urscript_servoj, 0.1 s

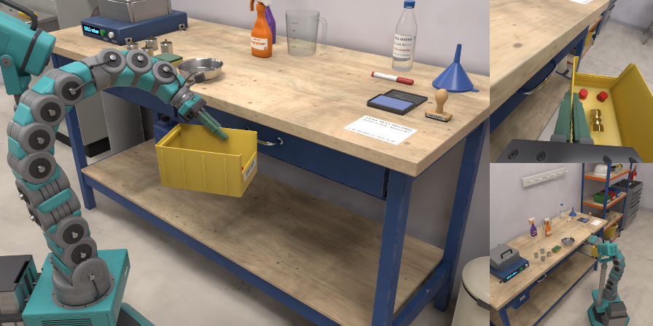R joints -42 -3 -1 23 -43 25 -115, 493 110 588, 71 -29 -64, -34 -94 4, 3. Torso joints 136. Camera 527 -1165 1194, 1 88 -48, 100 -3 -3
servoj([-0.7244, -0.0587, -0.0179, 0.4081, -0.7549, 0.4325, -2.0154])
rq_move(246)
set_torso([0.136])

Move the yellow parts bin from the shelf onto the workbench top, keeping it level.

servoj([-0.7272, -0.0587, -0.0193, 0.4123, -0.7578, 0.4314, -2.0083])
rq_move(255)
set_torso([0.162])
